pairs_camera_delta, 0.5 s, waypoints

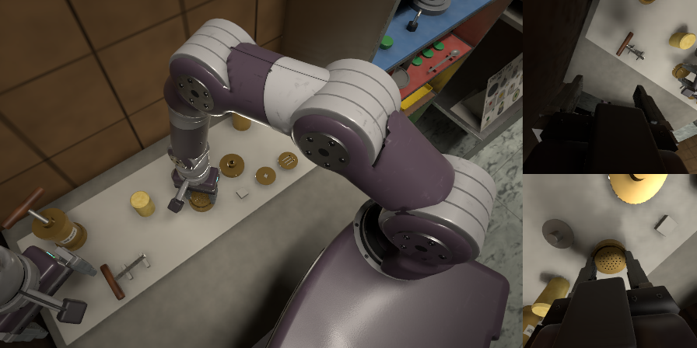R -153 54 839, -5 46 89, 98 18 -4, 53. L -310 193 512, -5 46 89, 50 -76 42, 94. Base. Camera 822, 5 -46 -89

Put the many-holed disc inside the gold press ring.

R: position x=+0 y=+0 z=+1 rotation rx=+0.0 ry=+0.0 rz=+0.0 grip=+10 | L: position x=+0 y=+0 z=+0 | base forward=+0 left=+0 turn_left=+0.0
